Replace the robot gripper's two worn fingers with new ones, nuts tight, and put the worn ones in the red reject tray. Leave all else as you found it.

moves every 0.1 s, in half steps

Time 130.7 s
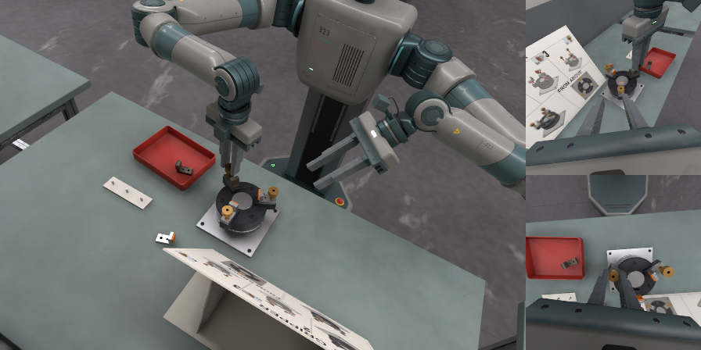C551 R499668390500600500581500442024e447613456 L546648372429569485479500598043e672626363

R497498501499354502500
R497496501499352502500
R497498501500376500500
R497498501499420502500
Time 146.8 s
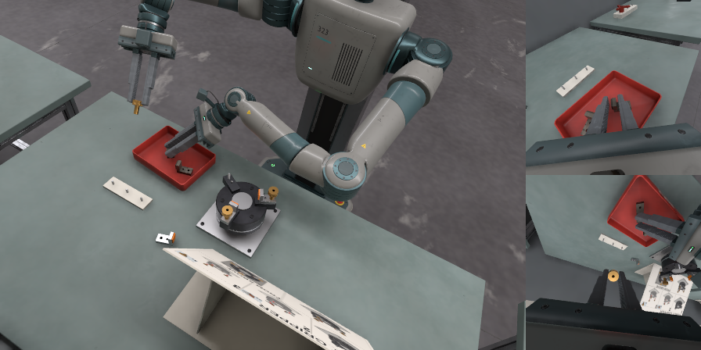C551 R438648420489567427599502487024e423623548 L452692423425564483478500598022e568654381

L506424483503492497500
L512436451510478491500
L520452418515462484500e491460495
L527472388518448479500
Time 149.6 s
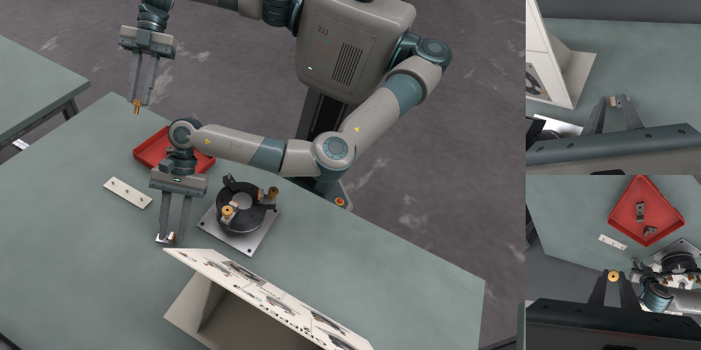C551 R438648420489567427599502487024e423623548 L466697352490579439401500516034e558644386

hold
L504498501500500500466
hold
hold
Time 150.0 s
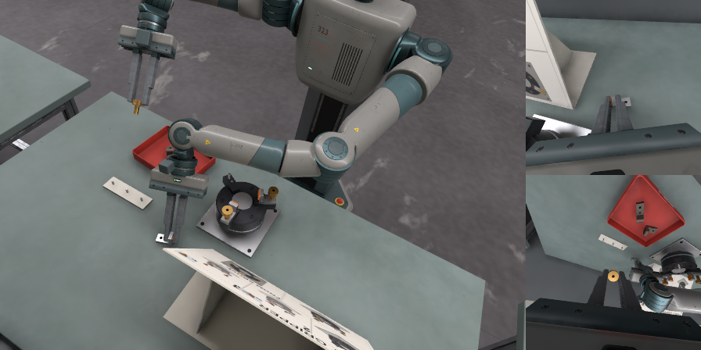C551 R438648420489567427599502487024e423623548 L466697352490579439401500516011e558645386

L502498501
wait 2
L502480501
L504462501
L504438501
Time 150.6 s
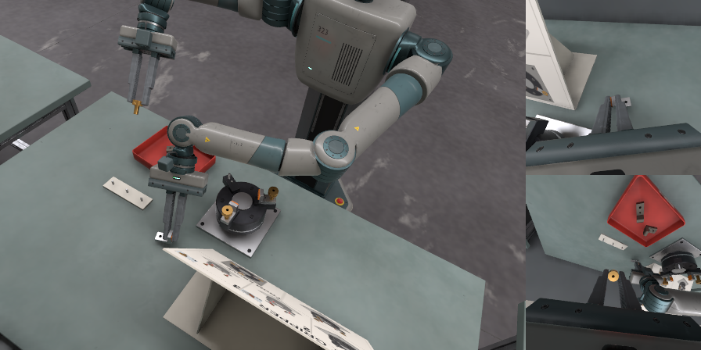C551 R438648420489567427599502487024e423623548 L466694352490579439401500516011e557643386

L506424502
L512402507500506500500
L520384516503512499500
L534374528505522498500
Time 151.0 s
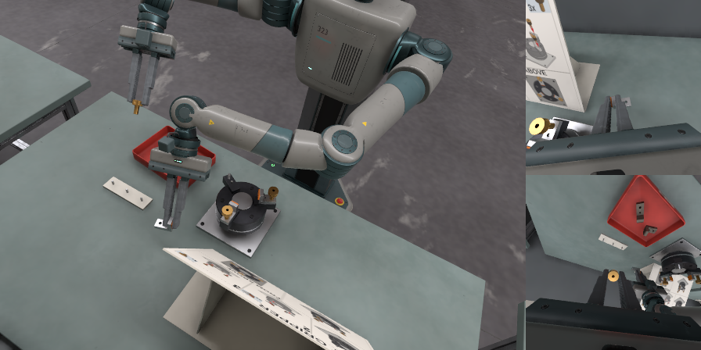C551 R438648420489567427599502487024e423623548 L467678354488579440402500520011e559636383

L546372537508530496500
L561378548508538496500
L572388559507548498500
L587414571505558498500e605450430
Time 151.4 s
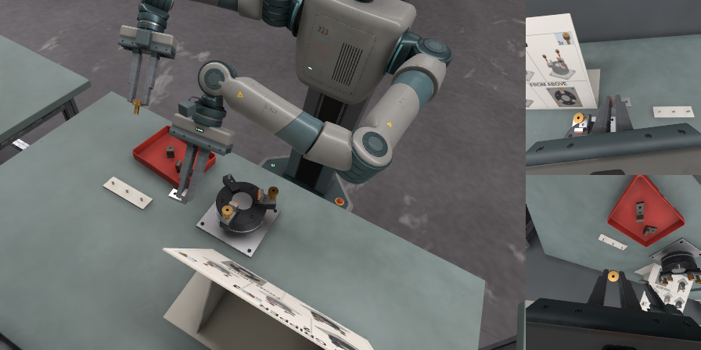C551 R438648420489567427599502487024e423623548 L476659362476581447409500541011e569628374

L598442581504568500500e623462429
L607470589500572500500
L611494593499574504500
L597524583496566505500
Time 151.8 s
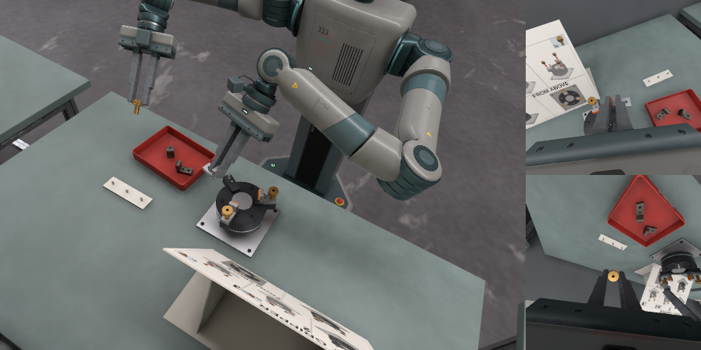C551 R438647420489567427599502487024e423623548 L493654375456580460432500573011e590624362

L579550568496554505500
L552564545497536503500
L529564526
L512544513
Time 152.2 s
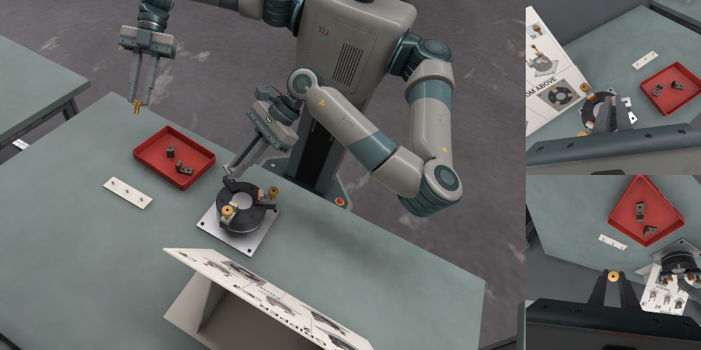C551 R438647420489567427599502487024e423623548 L501664382448579468448500585011e603632358

L506524507
hold
hold
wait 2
L503500499
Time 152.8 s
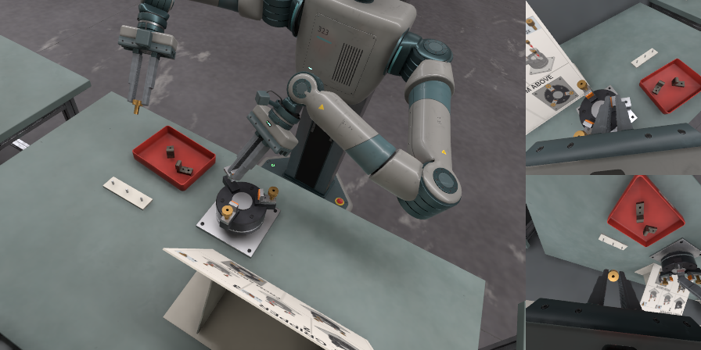C551 R438648420489567427599502487024e423623548 L501666383447579468448500585011e604634358

L503502499
L503506499
L504510501
L504514501
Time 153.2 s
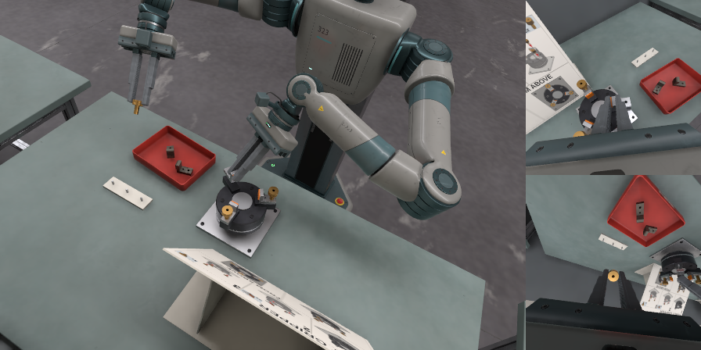C551 R438648420489567427599502487024e423623548 L501667382447579468448500585011e605635358

L504516501
hold
L502506501
hold
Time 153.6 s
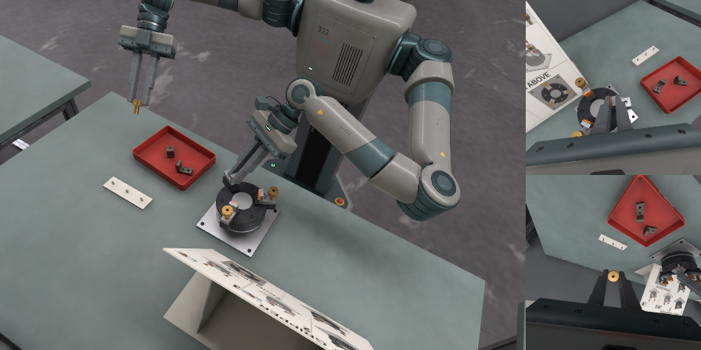C551 R438648420489567427599502487024e423623548 L501669382447579468448500585011e605636358

hold
hold
L504506501
L504514501
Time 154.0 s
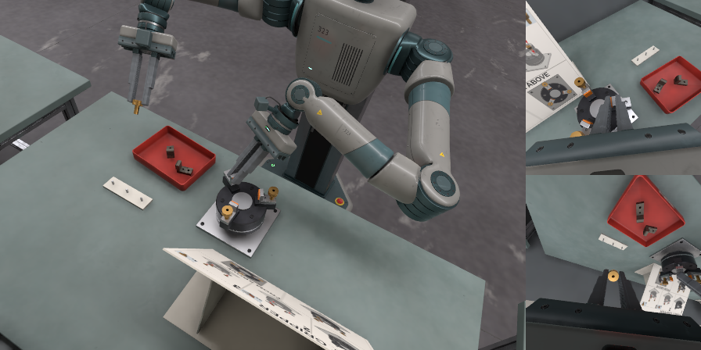C551 R438648420489567427599502487024e423623548 L501670382447579468448500585011e605637358

L504518501
L502516501
L502510501
hold
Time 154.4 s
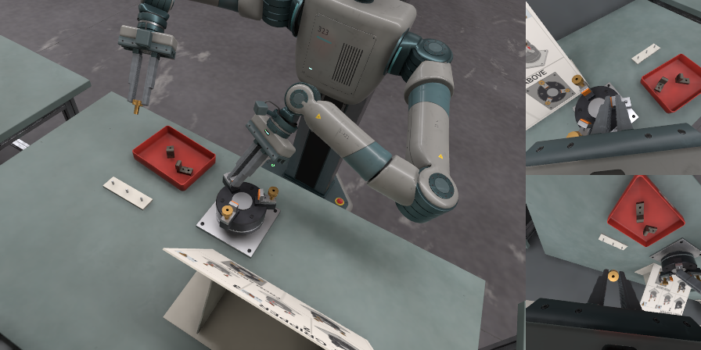C551 R438648420489567427599502487024e423623548 L501673382447579468448500585011e605638359

hold
L504500500
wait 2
L503500499500502500510
hold
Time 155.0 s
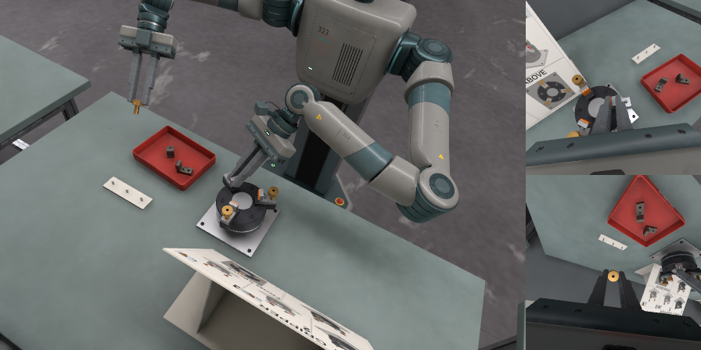C551 R438648420489567427599502487024e423623548 L501673382447579468448500586019e606639358

L502500501
hold
hold
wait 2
R523502489507500498500 L504486501
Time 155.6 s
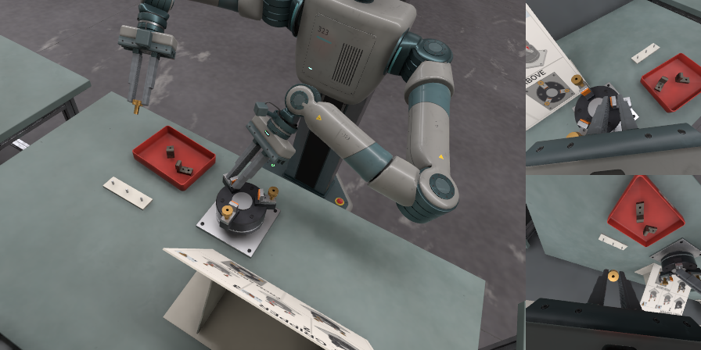C551 R438648420489567427599502487024e423623548 L501673382447579469449500586021e606639358

R547504477516500497500 L504472501
R579508461529500496500 L503456499
R599510452538500495500 L503446499
R613512444543500495500 L505434498
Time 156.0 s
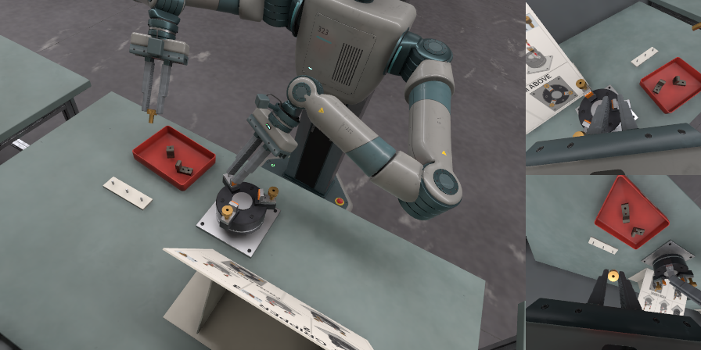C551 R450649413491578439599501487024e421622531 L501666382447579468449500586021e605635358

R619512444545500493500e516458299 L513426499
R624512444547500494500e528458299 L541422494499508504500
R625508444547500494500e545456301 L573424487498514506500
R628508443547500494500e560458305 L604438479497522507500e634488480
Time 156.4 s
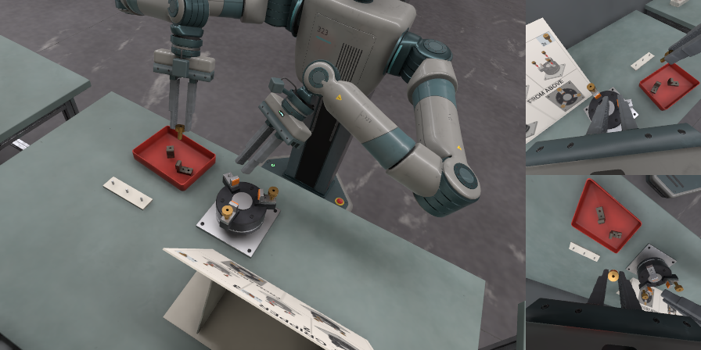C551 R469652404495592461599500487024e424615499 L508654381444578470453500588021e610628356

R628508443547500494500 L625454474498526510540
R625510444547500494500 L633468471498528510540
R621512445545498493500e597462338 L635472471496528511540
R607528453540498496500e590466367 L629474474496526511536
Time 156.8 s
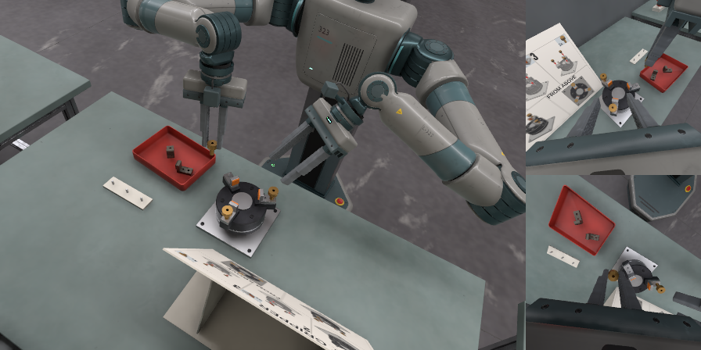C551 R489654394498599487599500488024e437609470 L529649375436573478467499594078e639629355

R588544460531500497500e577484397 L622474477494524511500
R559554475520500497500e551508434 L599478481496520509500
R532554489 L573484487497516507500
R511538498 L543490495
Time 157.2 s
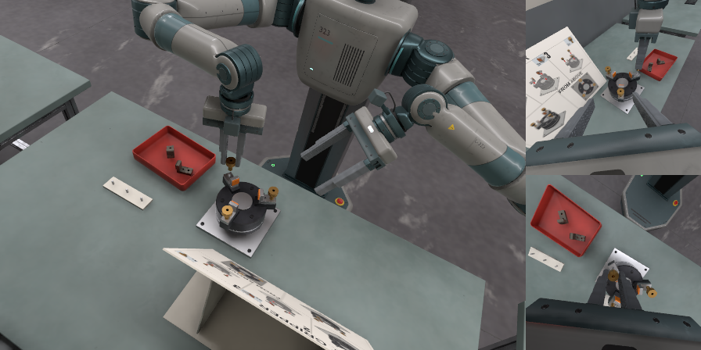C551 R499662389500600499599500488024e447608456 L545646372430569484477499597090e666630361

hold
L506496502
R499500502500500500500
hold
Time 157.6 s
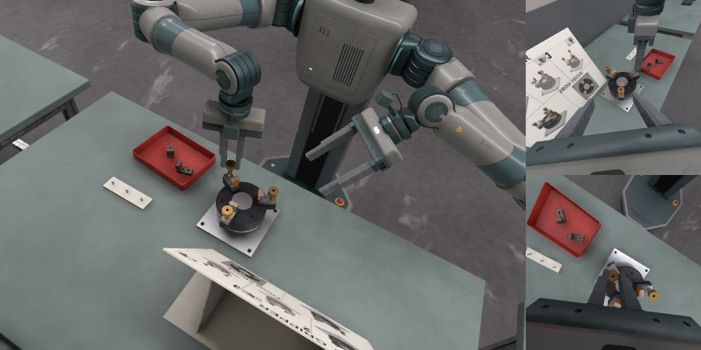C551 R499664389500600499599500488024e447609456 L546645372429569485479499598090e670630362

hold
hold
R499498504
R496498505 L496498505
hold
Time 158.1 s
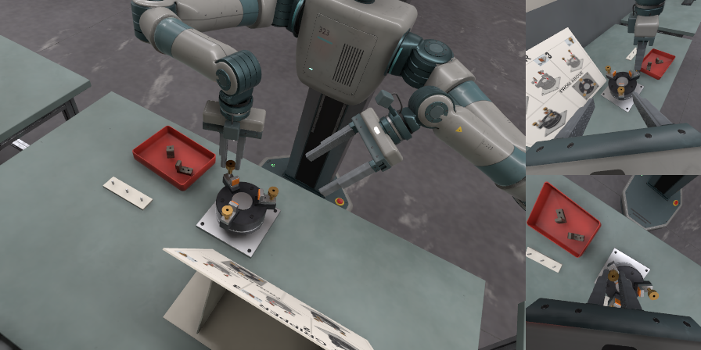C551 R499664389500600499599500488024e447609456 L546645372429569485478499598090e670630362

R496498505
hold
hold
hold
R499502504
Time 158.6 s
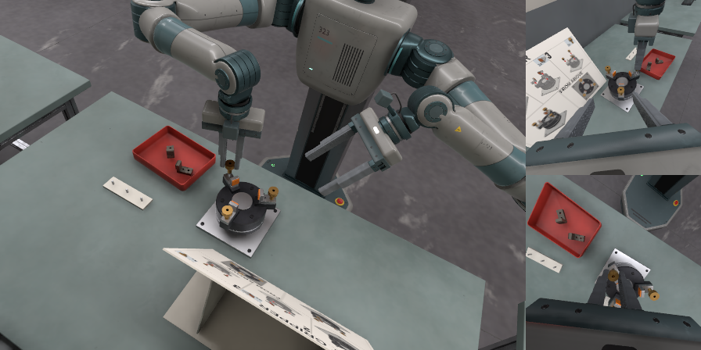C551 R499664390500600499599500488024e447609456 L546645372429569485478499598090e670630362

R499506504
R499510504
R499510504
R499510502
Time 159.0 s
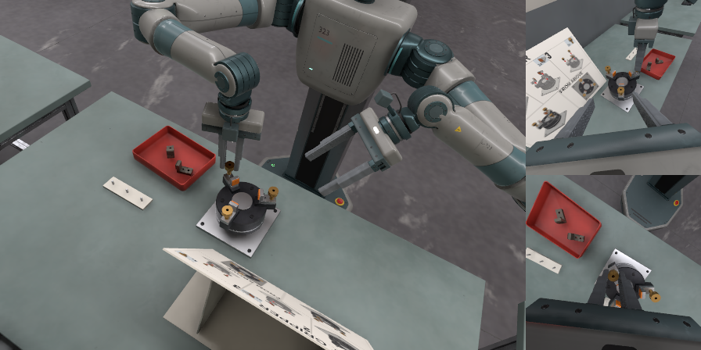C551 R499666390500600499599500488024e446610456 L546645372429569485478499598090e670630362

R501508503
R501510503
R501510503
hold
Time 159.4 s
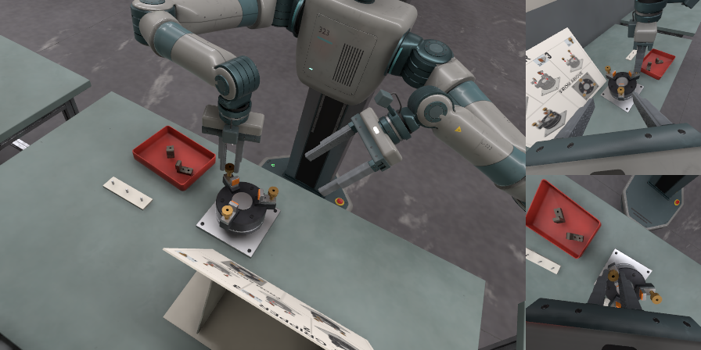C551 R499668390500600499599500488024e446611456 L546645372429569485478499598090e670630362

hold
R499504504500546500500
R499504504501592498500
R499504504501630498500
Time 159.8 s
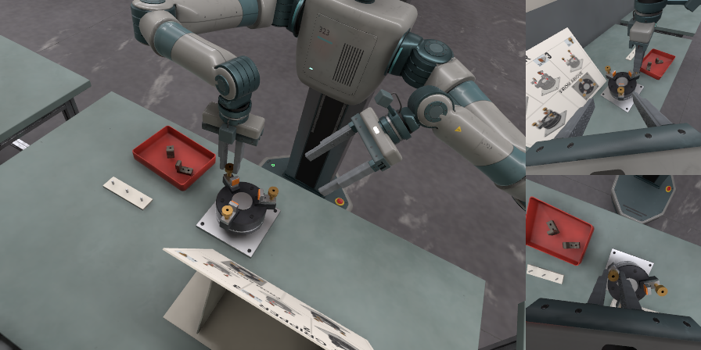C551 R499668390500600499592500460024e446611456 L546645372429569485478499598090e670630362

R499504504501644498500 L499498504
R499504504501648498500
R499504504501648498500e503488499
R499504504501648498500
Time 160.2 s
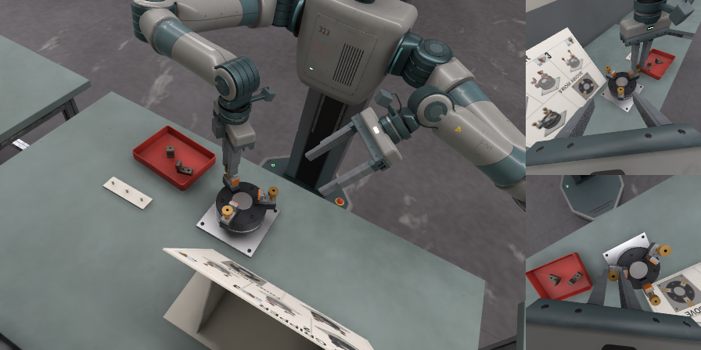C551 R499668389500600500534500406024e447610456 L546645372429569485478499598090e670630362

R499504504500650500500
R499504504500650500500
R499504504500650500500
R499504504500650500500
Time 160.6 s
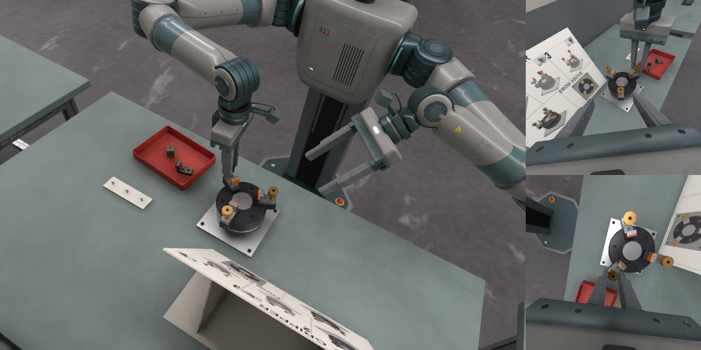C551 R499668389500600500453500412024e447607457 L546645372429569485478499598090e670630362

R499504504500650500500e501484503
R498504506500648500500
R498504506500648500500
R498504506500648500500
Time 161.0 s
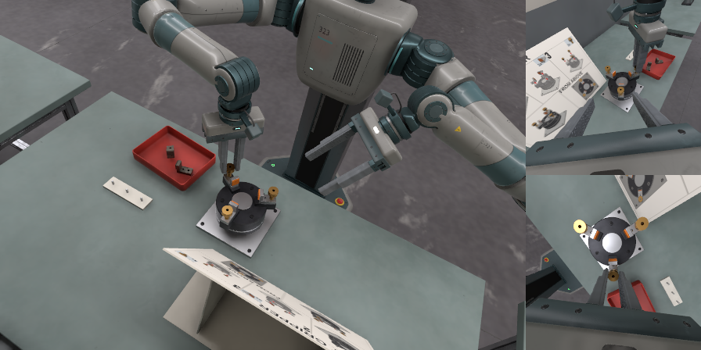C551 R499668389500600500403500476024e447604457 L546645372429569485478499598090e670630362

R500504506500650500500
R500504506500650500500
R500504506500650500500
R500504504500650500500e504482501
